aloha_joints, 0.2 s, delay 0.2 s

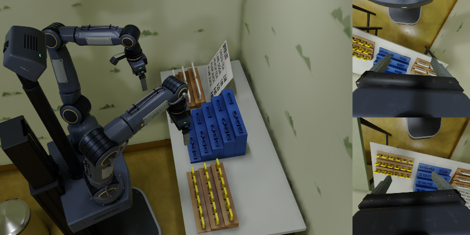R joints -4 7 16 89 -21 90 21, 395 -205 351, 0 0 -100, 0 100 0, 110. L joints -32 8 1 91 -17 92 34, 356 120 369, 0 0 -100, 0 100 0, 110. Torso joints 505. Base. Camera 119 -975 1370, 22 62 -75, 91 -41 -8
[-0.565, 0.133, 0.009, 1.591, -0.294, 1.613, 0.591, 1.00, -0.066, 0.127, 0.273, 1.561, -0.363, 1.579, 0.359, 1.00, 0.505, 0.000, 0.000, 0.000]

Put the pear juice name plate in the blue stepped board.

[-0.566, 0.133, 0.010, 1.590, -0.293, 1.614, 0.592, 1.00, -0.065, 0.127, 0.273, 1.561, -0.363, 1.580, 0.358, 1.00, 0.505, 0.091, 0.061, -0.169]
